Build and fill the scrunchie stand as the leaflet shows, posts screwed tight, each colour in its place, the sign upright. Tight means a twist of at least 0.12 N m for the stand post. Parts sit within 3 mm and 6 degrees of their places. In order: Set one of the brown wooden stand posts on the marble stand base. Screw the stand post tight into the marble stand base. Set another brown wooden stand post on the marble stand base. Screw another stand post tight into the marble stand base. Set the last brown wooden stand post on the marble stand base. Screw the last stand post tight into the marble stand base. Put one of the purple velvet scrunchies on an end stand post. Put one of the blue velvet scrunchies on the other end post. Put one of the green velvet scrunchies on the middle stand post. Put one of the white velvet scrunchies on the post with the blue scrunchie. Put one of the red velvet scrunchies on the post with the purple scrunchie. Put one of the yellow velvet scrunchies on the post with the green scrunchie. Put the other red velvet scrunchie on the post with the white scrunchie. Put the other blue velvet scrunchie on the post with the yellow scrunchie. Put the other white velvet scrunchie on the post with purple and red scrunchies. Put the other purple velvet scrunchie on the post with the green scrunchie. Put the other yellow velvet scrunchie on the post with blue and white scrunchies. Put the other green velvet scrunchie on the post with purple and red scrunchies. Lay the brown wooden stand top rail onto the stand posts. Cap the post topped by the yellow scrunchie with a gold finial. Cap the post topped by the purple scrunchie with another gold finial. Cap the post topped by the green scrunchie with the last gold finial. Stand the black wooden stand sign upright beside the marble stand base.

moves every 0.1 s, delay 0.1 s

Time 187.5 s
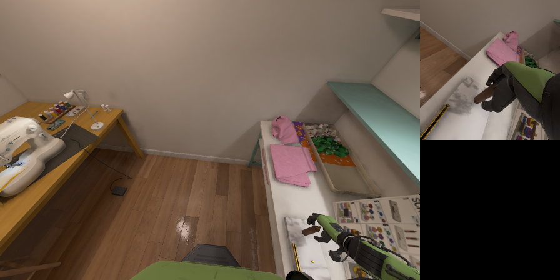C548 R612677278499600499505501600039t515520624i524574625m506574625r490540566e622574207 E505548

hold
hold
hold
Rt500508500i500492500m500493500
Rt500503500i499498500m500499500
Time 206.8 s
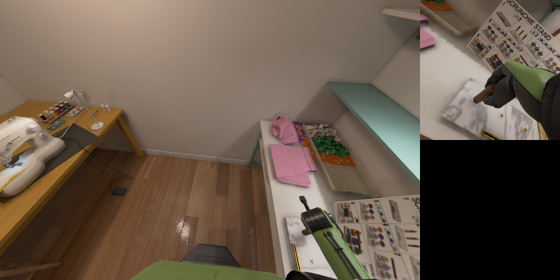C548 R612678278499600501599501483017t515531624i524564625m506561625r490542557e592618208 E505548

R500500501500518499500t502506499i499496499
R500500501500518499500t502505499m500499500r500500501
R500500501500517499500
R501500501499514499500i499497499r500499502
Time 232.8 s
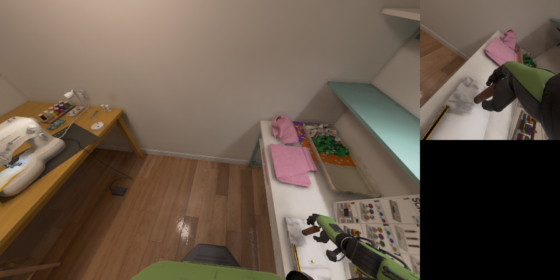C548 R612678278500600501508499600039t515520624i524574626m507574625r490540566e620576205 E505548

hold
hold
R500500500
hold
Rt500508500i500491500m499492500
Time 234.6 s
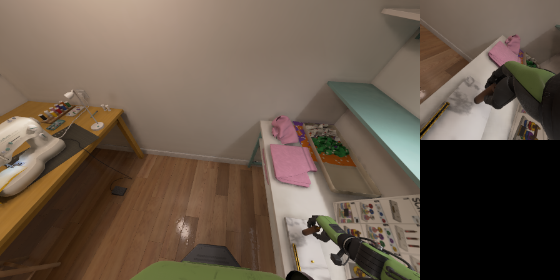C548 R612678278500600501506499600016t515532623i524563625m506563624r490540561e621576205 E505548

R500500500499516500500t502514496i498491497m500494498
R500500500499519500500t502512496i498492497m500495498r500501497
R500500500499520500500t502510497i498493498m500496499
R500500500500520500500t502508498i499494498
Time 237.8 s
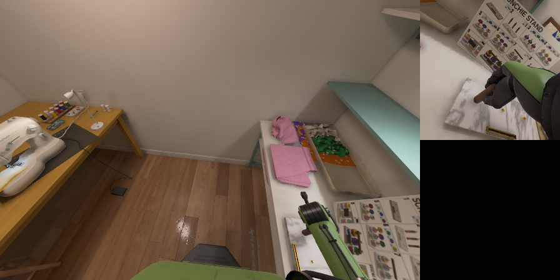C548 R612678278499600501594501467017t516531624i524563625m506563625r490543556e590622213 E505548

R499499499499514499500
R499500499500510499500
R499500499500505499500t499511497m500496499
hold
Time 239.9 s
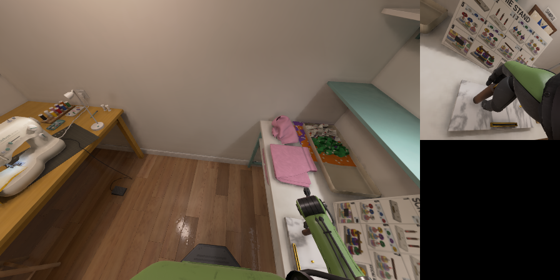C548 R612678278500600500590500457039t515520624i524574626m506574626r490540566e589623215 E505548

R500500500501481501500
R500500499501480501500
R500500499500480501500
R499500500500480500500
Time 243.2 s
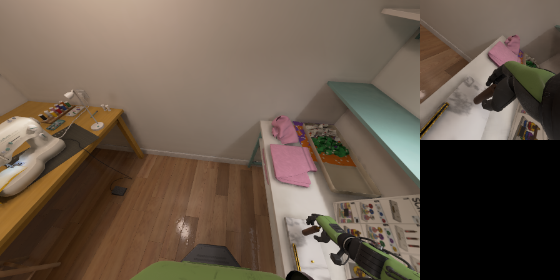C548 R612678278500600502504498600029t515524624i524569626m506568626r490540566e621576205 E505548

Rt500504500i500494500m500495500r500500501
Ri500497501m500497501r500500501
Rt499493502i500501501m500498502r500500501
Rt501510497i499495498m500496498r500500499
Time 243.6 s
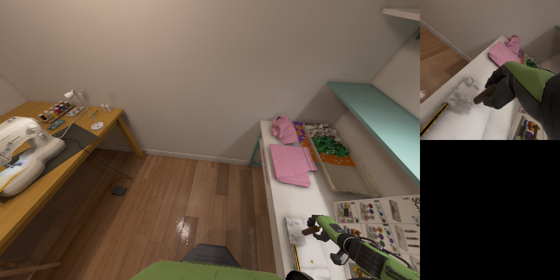C548 R612678278500600502504498600022t515528624i524565626m506565626r490540566e621576205 E505548

Rt503528490i498485495m499486494r500500497
Rt504536485i498482494m499484492
Rt503530488i498484495m499486494r500500497
Rt502526489i498486495m500488495r500500497
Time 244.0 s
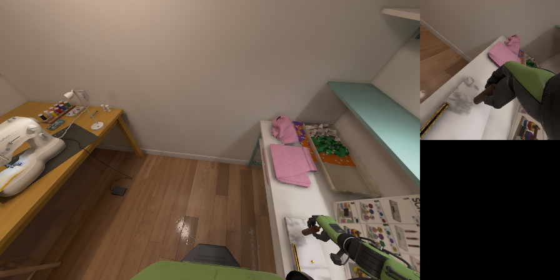C548 R612678278500600502504498600015t516532623i524562625m505562624r490540563e620576205 E505548

Rt502522492i498488496m500490496
Rt501518494i498490497m501492497r500500497
Rt500514496i498493498m501495498r500500497
Rt500510497i498494498m501496498
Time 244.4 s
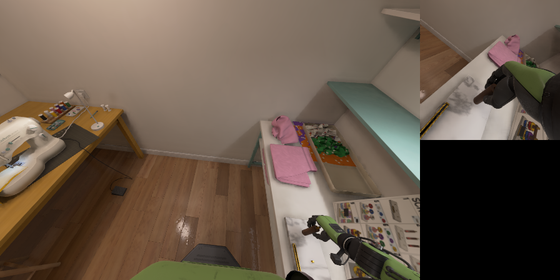C548 R612678278500600502504498600016t516531624i524562625m506562625r490540560e621576205 E505548

R499500500500502500500t500506498i499496499m500498499r500501497
R499500499499505500500t500505499i499497499m500499500
R499500499499510500500t500506499i499496499m500498500
R499500500499515500500t501510497i499494498m500496498r500502499
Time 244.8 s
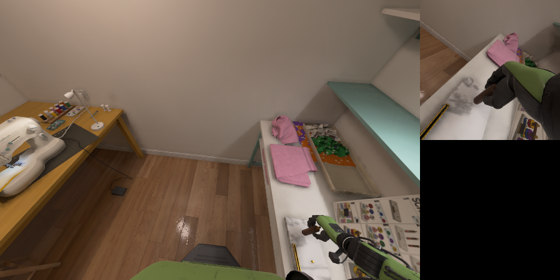C548 R612678278500600500512500599018t515530624i524563625m506563625r490541557e620577205 E505548

R500500500499519500500t502511497m500495498
R500500499500520500500t502510497
R500500499500520500500t502510497
R500500499500520500500t502511497m500494498
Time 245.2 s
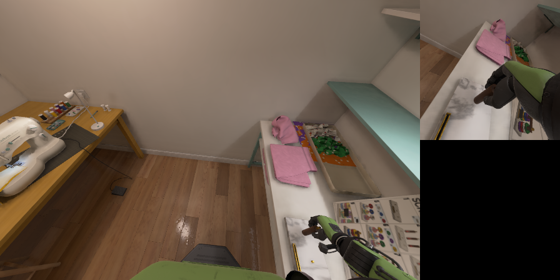C548 R612678278500600500539500592017t514531624i524563625m506563625r490543556e617582201 E505548

R500500499501520500500t502512497i498493498
R500501500501520500500
R500500500500520499500t502512497
R500500500500520499500
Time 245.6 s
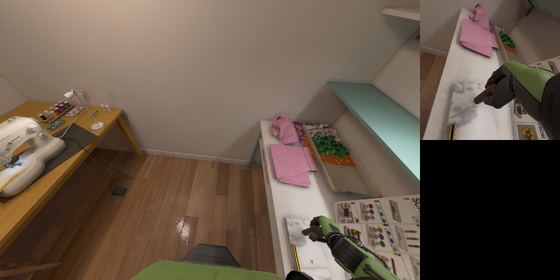C548 R612678278500600501564499577017t515531624i524563625m506563625r490543556e612590198 E505548

R500501500500519500500t502511497i499493498m500495498
R500500500500519500500
R500500500499517500500t502509497i499494498
R500501500499513500500
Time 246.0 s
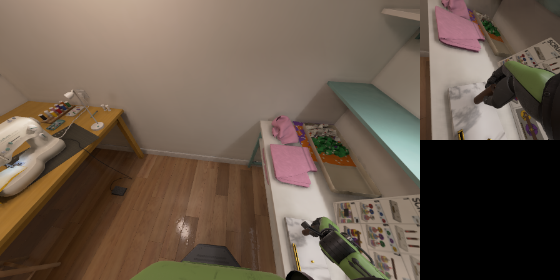C548 R612678278500600500583499556017t515531624i524563625m506563625r490543556e605600197 E505548

R500501499500508500500t502508498m500496499
R500500499t502510497i499493498m500495498
R500500500500501500500t502512497i498492498m500494498
hold
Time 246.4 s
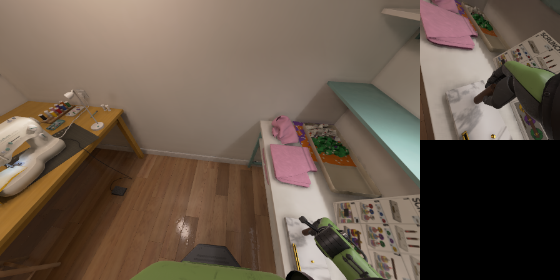C548 R612678278500600500587500550017t516531624i524563625m507563625r490543556e604602197 E505548

hold
R499501500500503500500
R499501500500507500500
R500501500500512501500t501510497i499493498m499495498
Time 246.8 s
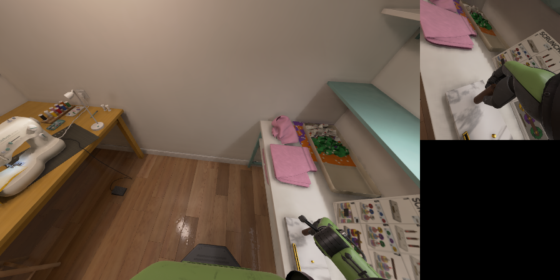C548 R612678279500600500589500545017t516531624i523563625m507563625r490543556e603604198 E505548

R500501499500516501500
R500500500499518501500t501509497
R500500500499518501500m500496499
R500500499500518501500
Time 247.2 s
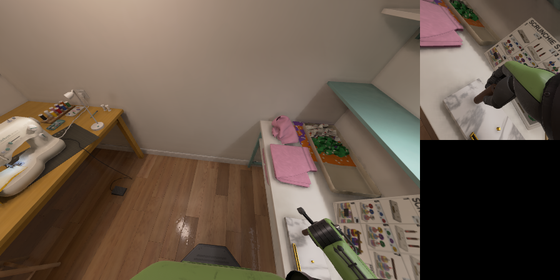C548 R612678279499600500597501522017t515531624i524563625m506563625r490543556e598610201 E505548

R500500499500518501500t502511497m500495499
R500500499499518500500i499492498m500495498
R499500499499518500500
R500500500500518500500
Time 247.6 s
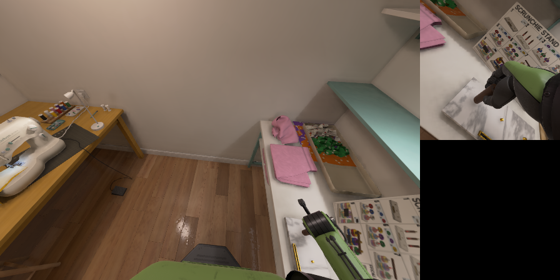C548 R612678278499600500600501496017t516531624i524563625m506562625r490543556e594616205 E505548

R500500499500518500500t501510498i498493498m500496499
R499500499500518500500
R499500499499518500500t500509497m500497499
R499500499499518499500t500508498i499494498
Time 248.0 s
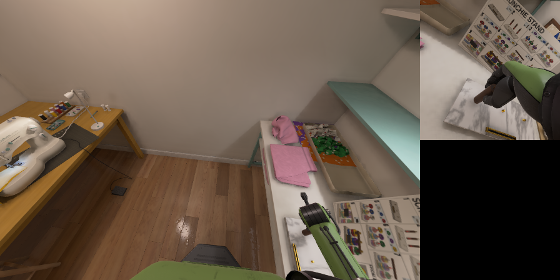C548 R612678278499600500595501470017t516531624i524563625m506562625r490543556e590621211 E505548

R499500499499517499500t500506498i499495498m501498499
R499500499500514499500
R499500499500510499500i498494498
Rt500509498i498493498m500496499
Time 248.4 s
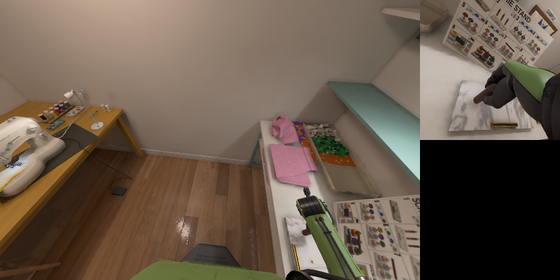C548 R612678278501600500587500451017t516531624i524564625m507563625r490543556e588623216 E505548

Rt500511497i498491498m499495498
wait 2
Rt500508498i499493498m500497499
Rt500503499i500498499m500499500
Rt500499500i500501500m500501500
R499500499500500500500t500498500i500502500m500502500
Rt500497500i499503500m500504500
Rt500496500i500504500m500505500
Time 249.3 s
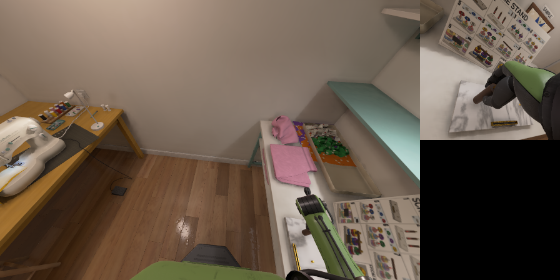C548 R612678278501600500586499450021t516529624i524566626m506564625r490543556e588624217 E505548

Rt499492500i500508500m500509500r500498504
Rt499493500r500499505
Rt499494500r500499505
Ri500501500r500499506
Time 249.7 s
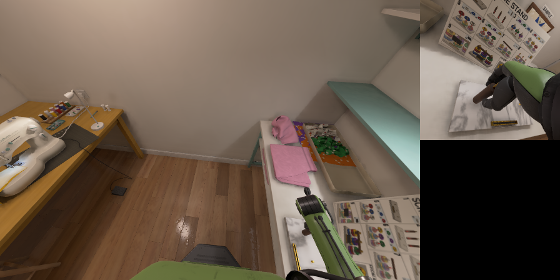C548 R612678278501600500586499450036t515522624i524573626m506573625r490542560e588624217 E505548

Rm500501500
Rr500499504
hold
R501500500500496500500
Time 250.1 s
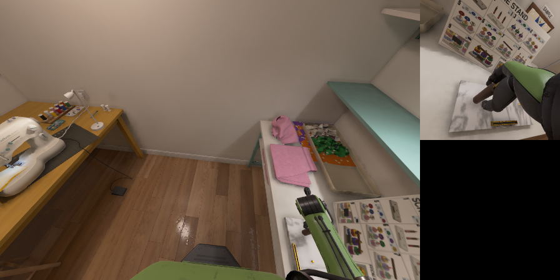C548 R612678278501600500586499450039t515520624i524574626m506574625r490541565e588624217 E505548

R501500500500492501500
R500500500500487501500
R500500500501483501500
R500500500501480501500
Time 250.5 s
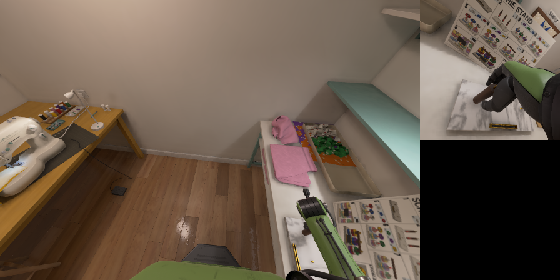C548 R612678278500600500593501463039t515520624i524574626m506574625r490540566e590621212 E505548

R500500500500480501500
R500500501500480501500
R500500501500480500500
R499500500500480500500
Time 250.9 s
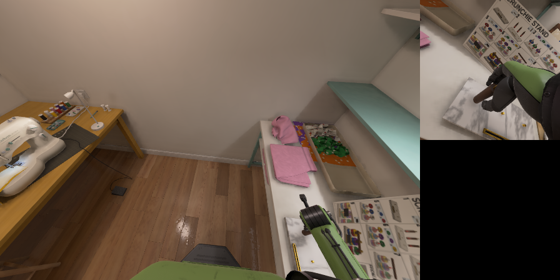C548 R612678279499600500600501492039t515520624i524574626m506574625r490540566e594616206 E505548

R499500499501480500500
R499500500501480500500
R500500500500480499500
R500500500500480499500
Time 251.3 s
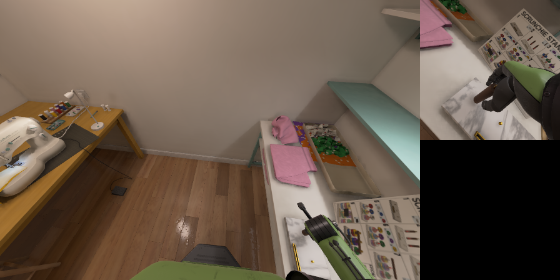C548 R612678279499600500598501521039t515520624i524574626m506574625r490540566e598610200 E505548

R500500500501480499500
R499500500501480500500
R499500500501480500500
R500500500500481500500
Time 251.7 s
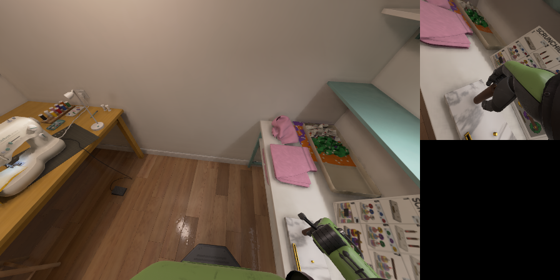C548 R612678278500600500587500549039t515520624i524574626m506574625r490540566e604601197 E505548

R501500500500481500500
R500500500500480500500
R500500499500480500500
R500500499500480500500
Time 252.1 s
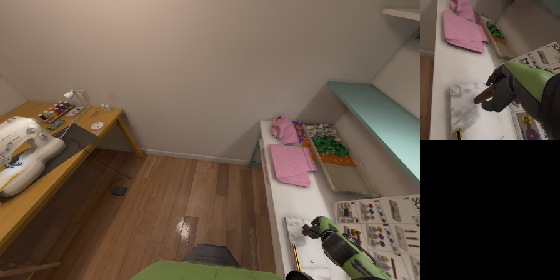C548 R612678278500600501569499572039t515520624i524574626m506574625r490540566e611592197 E505548

R500499500500480500500
R501500500500480500500
R501500500500480501500
R500500500500481501500
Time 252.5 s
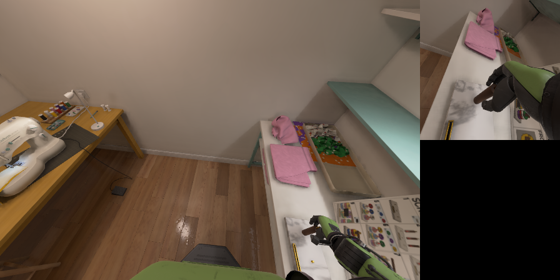C548 R612678278500600500545500589039t515520624i524574626m506574625r490540566e617583201 E505548

R499499500500481500500
R500499500500480500500
R500499500501481500500
R500500500501485500500
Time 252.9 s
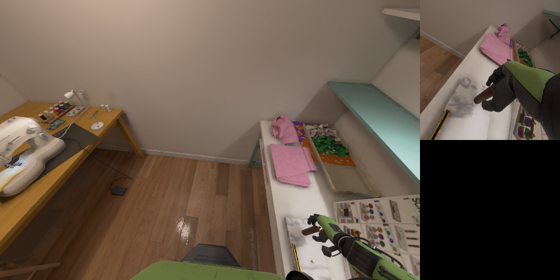C548 R612678278500600500517500599039t515520624i524574626m506574625r490540566e620577205 E505548

R499500500501489500500
hold
R500500500
R500500500500500500500
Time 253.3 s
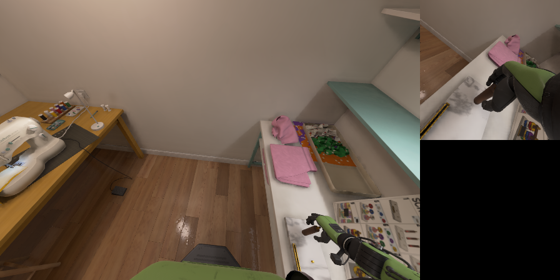C548 R612678278500600501504499600039t515520624i524574626m506574625r490540566e621576205 E505548

hold
Rt500504500i500495500m500496500
Rt500511500i500489500m500489500
Rt501511499i499494499m500495499r500500499
Rt500501500i500497499m500498500r499500500
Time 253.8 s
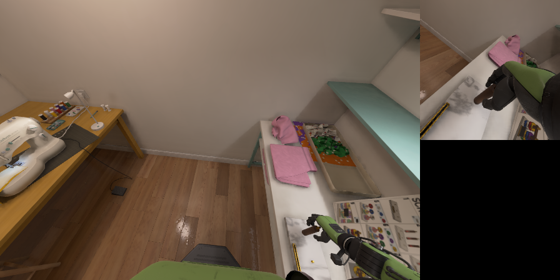C548 R612678278500600502504498600023t515528624i524566626m506566625r490540566e621576205 E505548

Rt500502500i500497500m500497500
Rt500503500i500498500m500498500
Rt502522493i498490497m500490496r500500498
Rt504537483i497481493m499483492r501500497
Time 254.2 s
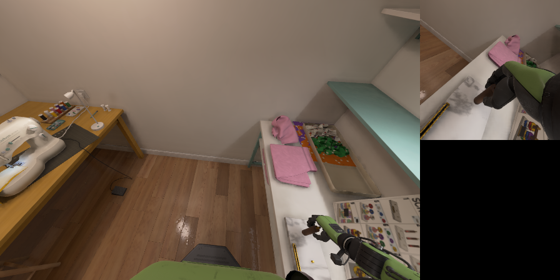C548 R612678278500600502504498600018t515531624i523564625m506564624r489540565e621576205 E505548

Rt503529488i498485495m499487495
Rt502525491i498486496r500500497
Rt502523491i498487496m500489496r500500497
Rt502521492i499489496m501491496
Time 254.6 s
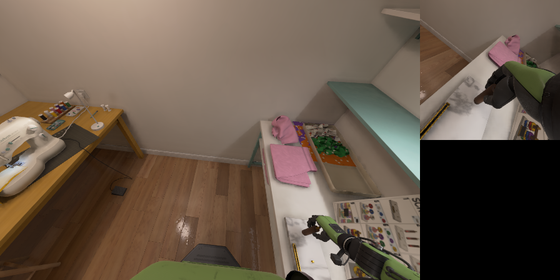C548 R612678278500600502504498600016t515532624i523563625m505563624r490541561e621576205 E505548

Rt501517494i499491497m501493497r500501497
Rt501514496i499493498m501495498
Rt500511496i499495498m500496498r500501497
R500500500500502500500t500509497i499495499m500497499r500501497
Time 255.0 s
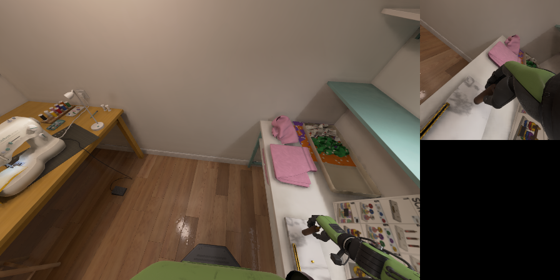C548 R612678278500600502504498600017t515531624i524563625m506563624r490542558e621576205 E505548

R500500500499505500500
R500500500499510500500t500513496i499493498m500495498r500501499
R500500500499516500500t501515495i499492497m500494497
R501500500499519500500t502516495i499491497m499492497
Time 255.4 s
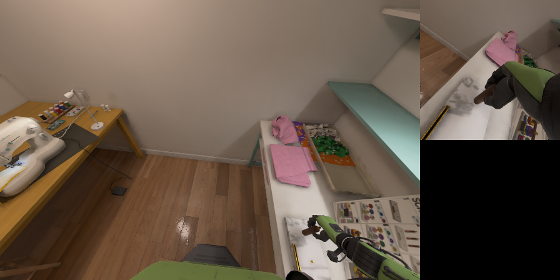C548 R612678278500600500518500598017t514531623i524562625m507563624r490543556e620578204 E505548

R500500500499520500500i499492498
R500500500500520500500t502518495
R500500500500520500500
R500500499500519499500
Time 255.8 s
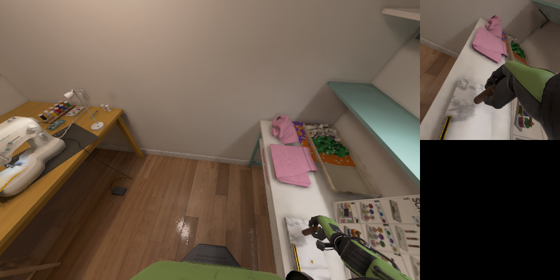C548 R612678278499600500546500589016t514532624i525562625m505563624r490543556e616584200 E505548

R500501500500520499500t502515495m500494498
R500501500500520500500t502512497i498493498m501495499
R500501500500520500500t502510497i498494498m501496499
R500501500500520500500t502508498i498495498m500497499
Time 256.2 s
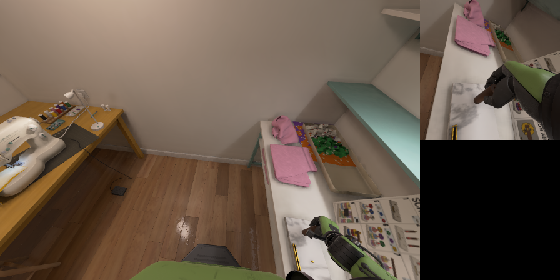C548 R612678278500600501570499572016t515532624i524563625m506563625r490543556e610593197 E505548

R500501501500520500500t502507498i498496499m500497499
R500501500500517500500t502506498i499496499
R500501500500512500500i499495499
R500501500500508500500t502508498i499494498
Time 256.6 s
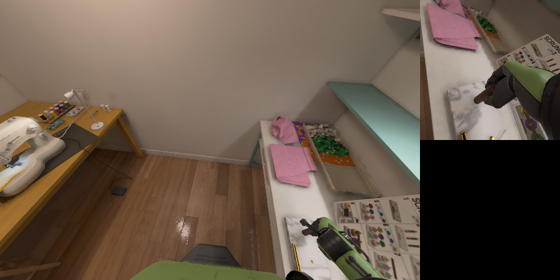C548 R612678278500600501585500553017t515531624i524563625m506564625r490543556e605601197 E505548

Rt502510498i498493498m500495499
Rt502512497i498493498
Rm500495498
Rt502511497i499493498
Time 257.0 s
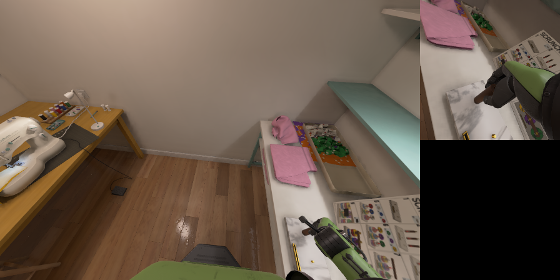C548 R612678278500600501587500549017t515532624i524563625m506563625r490543556e604602197 E505548

R500501500500501500500t502509497i499494498m500496498
R500501500500504500500t501508498m500497499
R500501500500509500500
R500500500499514500500t502510497i499493498m500496499
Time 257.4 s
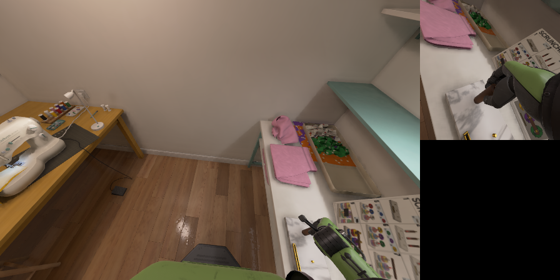C548 R612678279500600501590500543017t515531624i524563625m506563625r490543556e602604198 E505548

R500500500499517501500t502511497m500495499
R500500500500518501500
R500500500500518501500i498493498
R500500500500518501500t502510497m500495498
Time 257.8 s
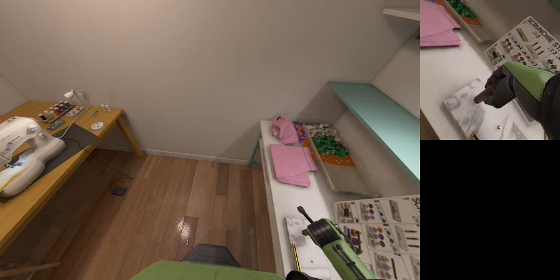C548 R612678279499600500598501519017t515532624i524563625m506563625r490543556e597611201 E505548

R500500500500518500500
R500500499500518500500t502509497m500496498
R500500499499518500500
R500500500499518500500t501510497m500496499
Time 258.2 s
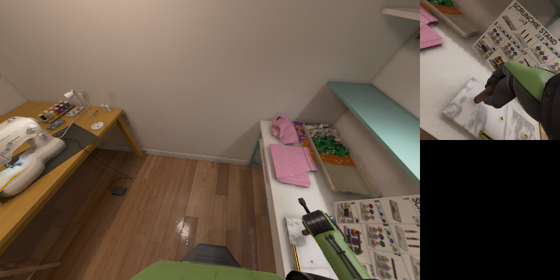C548 R612678278498600501600502492017t516531624i524563625m506563624r490543556e593617206 E505548

R499500500500518500500t501512497
R499500500500517500500t501514496i498492497m500495498
R500500499499518499500m500494498
R499500499499518499500t502512497i499492498
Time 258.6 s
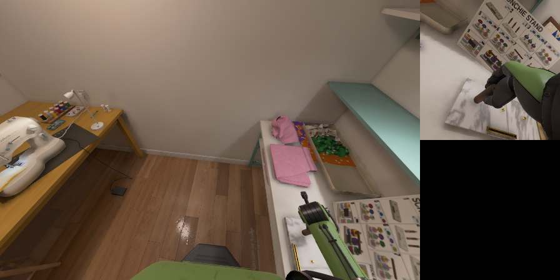C548 R612678279499600500594501466016t516532624i524563625m506563625r490543556e590621212 E505548

R499500500500516499500m500495498
R499501499500512499500
R500501499500507499500
Rt500509497i498493498m500496499
